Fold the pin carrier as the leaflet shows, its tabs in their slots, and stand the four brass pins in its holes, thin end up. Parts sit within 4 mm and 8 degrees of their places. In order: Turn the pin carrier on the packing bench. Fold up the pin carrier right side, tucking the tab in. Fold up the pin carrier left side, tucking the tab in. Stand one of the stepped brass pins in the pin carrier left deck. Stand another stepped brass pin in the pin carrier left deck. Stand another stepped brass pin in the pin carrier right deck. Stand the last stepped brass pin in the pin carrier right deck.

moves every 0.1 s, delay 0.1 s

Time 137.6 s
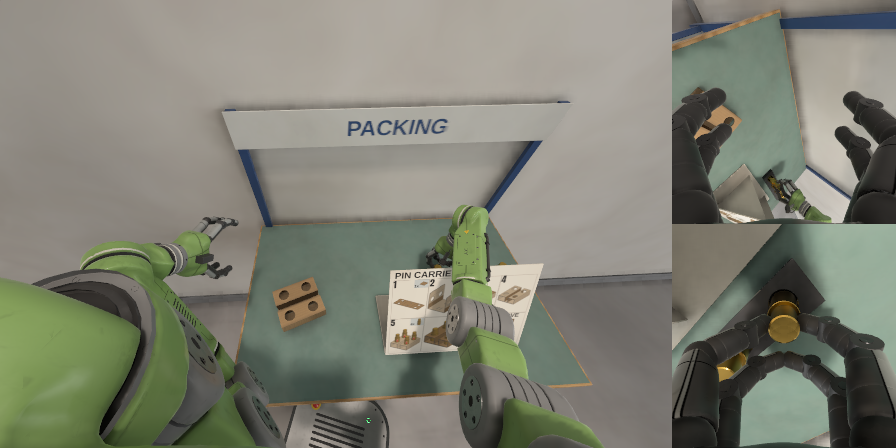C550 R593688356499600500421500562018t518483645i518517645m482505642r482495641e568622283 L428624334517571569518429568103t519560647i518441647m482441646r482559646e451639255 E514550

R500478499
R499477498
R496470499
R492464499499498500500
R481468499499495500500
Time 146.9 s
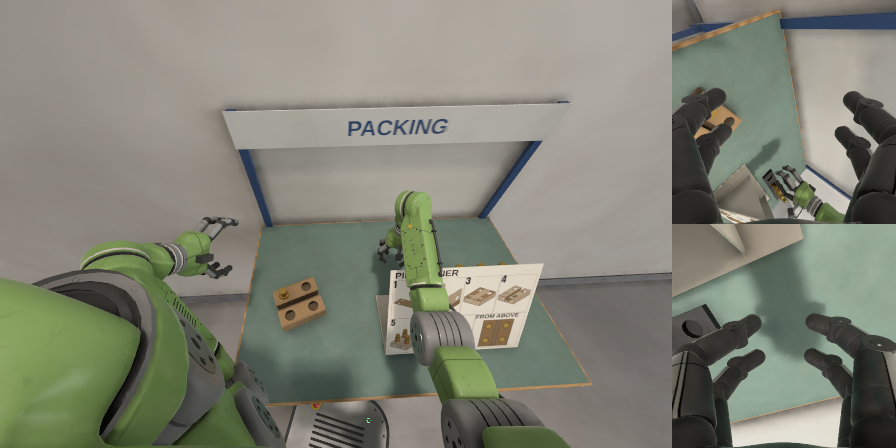C550 R555674355500600500405500532038t519473646i518527646m482527646r482473646e553624279 L428624335518571569518429568103t519560647i518441647m482441646r482559646e452639255 E514550

R554498502500510499500
R553497502500510500500
R553498501500510500500t500499500r500499500
R554498501500510499500
R553498501500510499500
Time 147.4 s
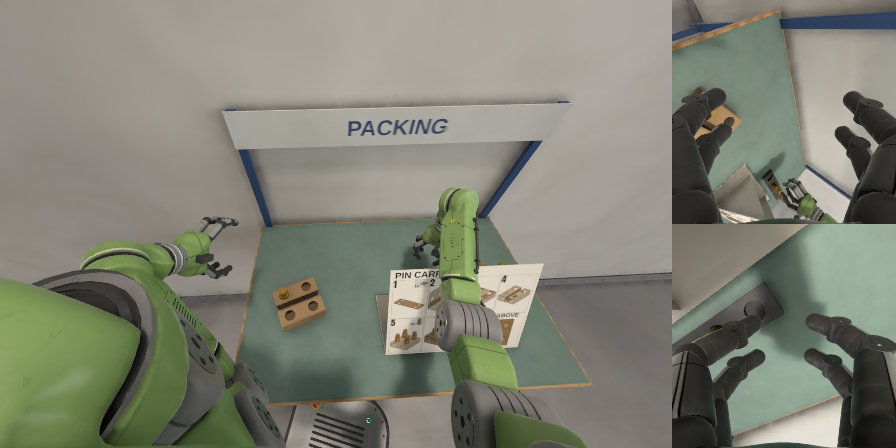C550 R584673356499600499413500549038t519473646i518527646m482527646r482473646e566619283 L428624335518571569518429568103t519560647i518441647m482441646r482559646e452639255 E514550

R553498501501512499500
R551500501501513499500
R542506501500510499500
R531512500
R517515500501501499500
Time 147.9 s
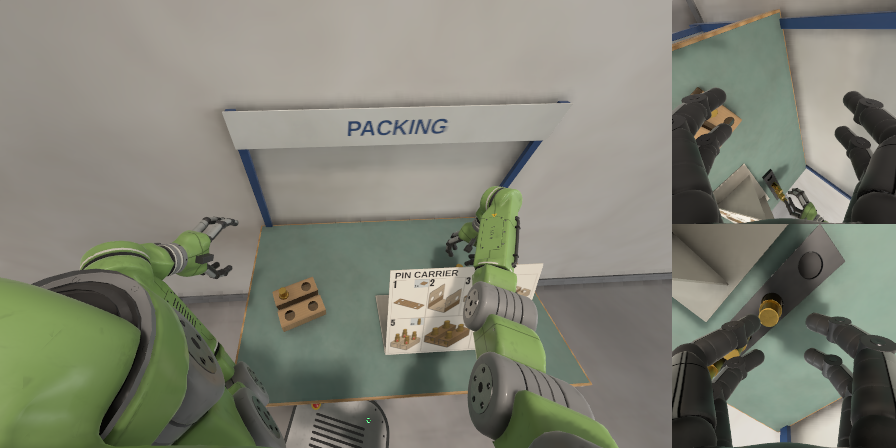C550 R610675358499600499424500565039t519472646i518527646m482527646r482472646e579612288 L428624334517571569518429568103t519560647i518441647m482441646r482559646e451639255 E514550

R506513500
R500507499
R499501499
hold
hold
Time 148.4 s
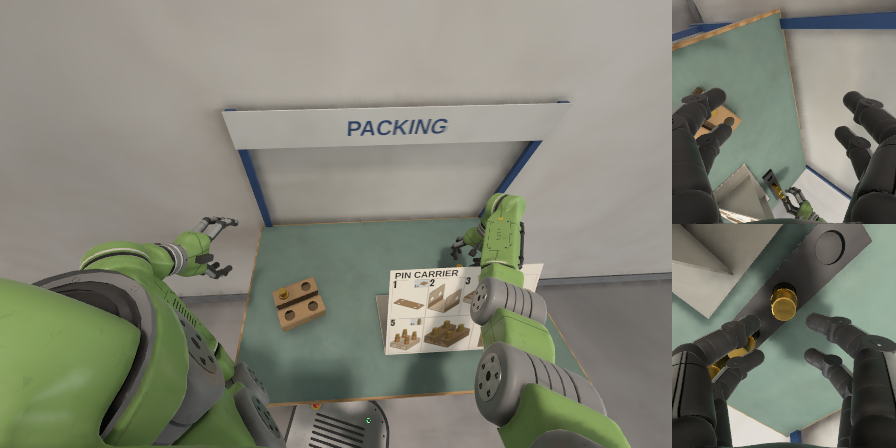C550 R614680358500600500425500566039t519472646i518527646m482527646r482472646e580612288 L428624334517571569518429568103t519560647i518441647m482441646r482559646e451639255 E514550

hold
hold
R499499499
R498499499
hold
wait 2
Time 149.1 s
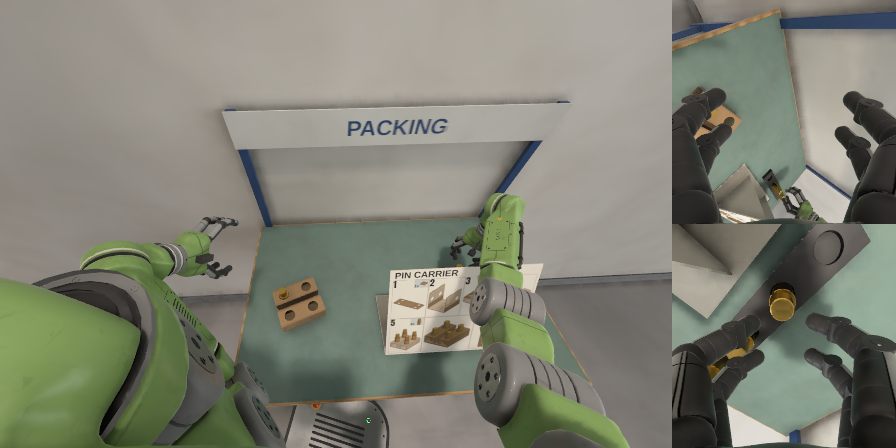C550 R613680358500600500424500566039t519472646i518527646m482527646r482472646e579613288 L428624334517571569518429568103t519560647i518441647m482441646r482559646e451639255 E514550

R500504498
R500510497500501501500
R499516497
R499519497t500502500i500498500m500498500r500502500
R499517498t500508500i500493500m500492500r500508500
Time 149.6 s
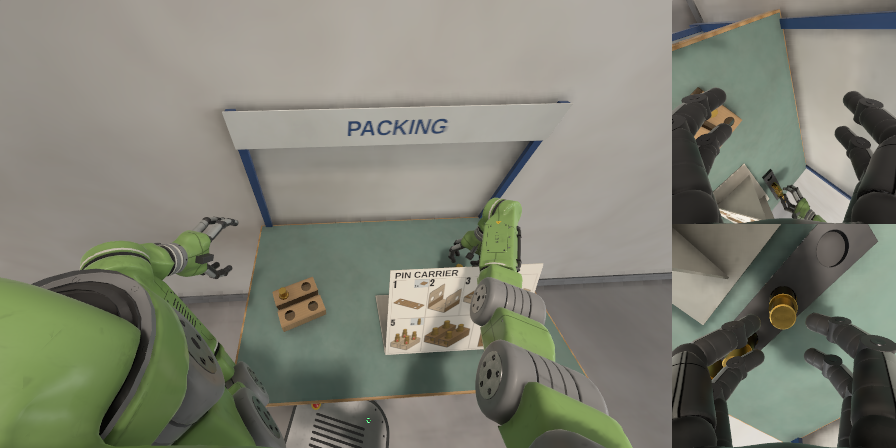C550 R613686357499600499425500566038t519473646i518527646m482527646r482473646e580613289 L428624334517571569518429568103t519560647i518441647m482441646r482559646e451639255 E514550

R500511499t500511500i500489500m500488500r500511500
R500506498t500511500i500489500m500489500r500511500
Rt500503499i500495499m500495499r500505499
Rt500510496i500484494m500485494r500515494
R499500499t500519490i500471485m500474486r500526486
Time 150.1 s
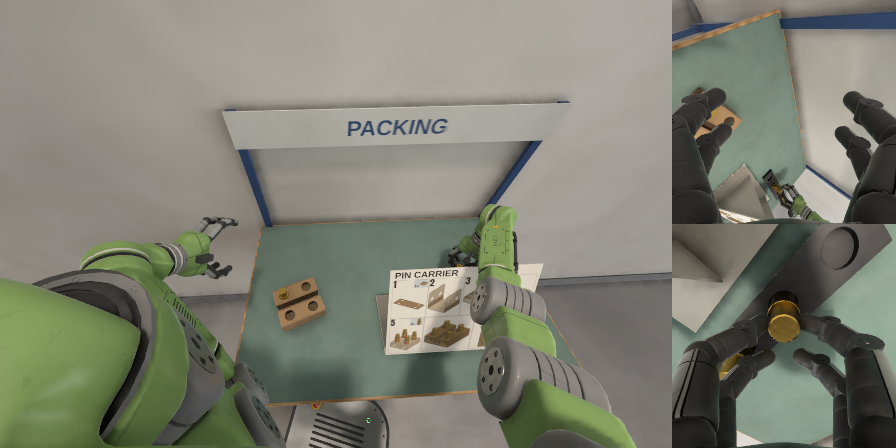C550 R613690357499600500425500566021t519482646i518519646m482514645r482485645e580613289 L428624334517571569518429568103t519560647i518441647m482441646r482559646e451639255 E514550

Rt500524487i500465480m500469481r500530482
Rt500524488i500466481m500479487r500521488
Rt500526488i500464481m500478487r500522488
Rt500520492i500471487m500485493r500515494
Rt500513495i500480492m500493498r500506498
Rt500511497i500482494m500496499r500504499
R500498499m500495498
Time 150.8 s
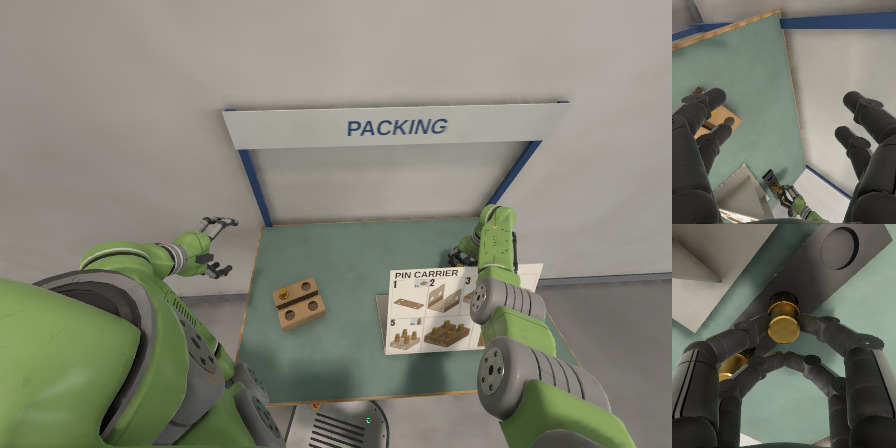C550 R613690357499600500425500566019t519483646i518518646m482506642r482494642e580613289 L428624334517571569518429568103t519560647i518441647m482441646r482559646e451639255 E514550

R500496499t500512496
R500493499
R500487499t500513495
R499481499t500515494i500480491m500492496r500508496
R499477499t500516493i500478490m500490495r500510495
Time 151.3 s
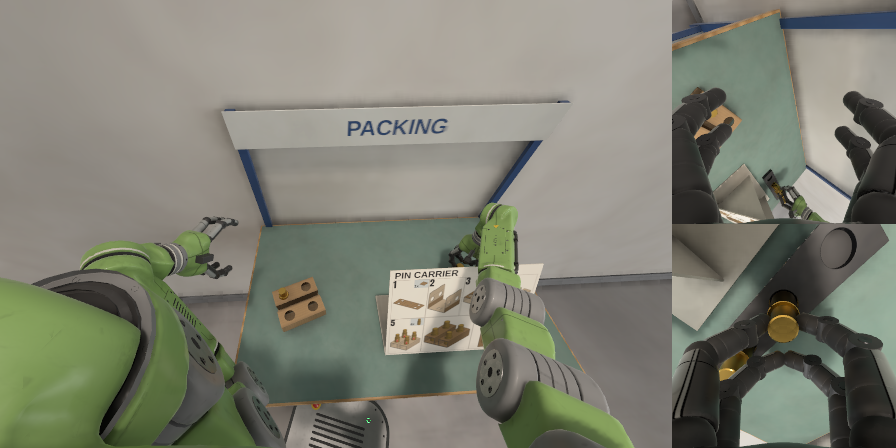C550 R613687357500600500425500566019t519482647i518518647m482506642r482494642e579614288 L428624334517571569518429568103t519560647i518441647m482441646r482559646e451639255 E514550

R498476498t500517492i500476488m500488494r500511494
R496469499500499500500t500519492i500474487m500486493r500513493
R491464499500498500500t500520491i500471486m500485492r500515492
R480468500500494500500i500472486
R468477501499491500500
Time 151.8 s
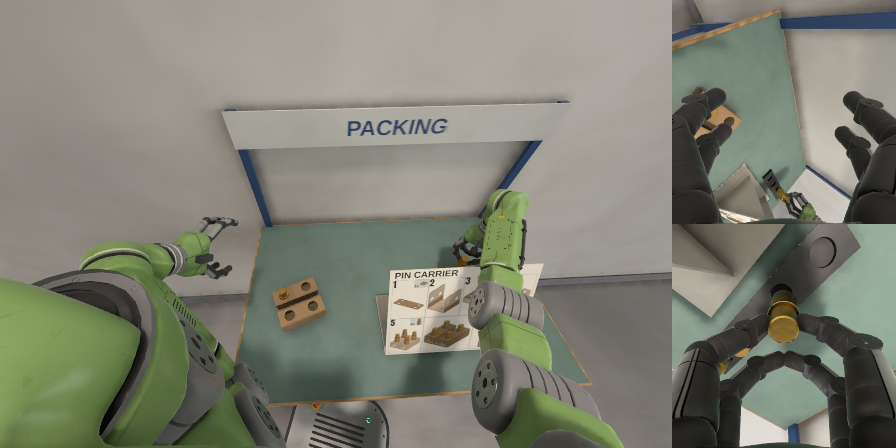C550 R611671357500600501423499564018t519483646i518517646m482505642r482494642e576614286 L428624334517571569518429568103t519560647i518441647m482441646r482559646e451639255 E514550

R456487502499489500500
R448493502499489501500
R444498502499489501500
R445498502500488500500
R445498502500488500500
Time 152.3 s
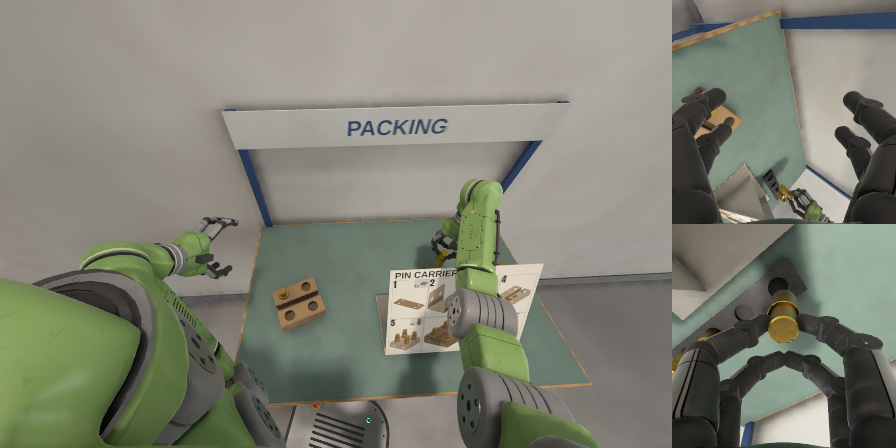C550 R588667359500600500413500549018t519483646i518517646m482505642r482494642e567617285 L428624334517571569518429568103t519560647i518441647m482441646r482559646e451639255 E514550

R446497502499488501500
R447497501499490501500
R447498499500491501500
R446498496500490501500
R447497492500489501500
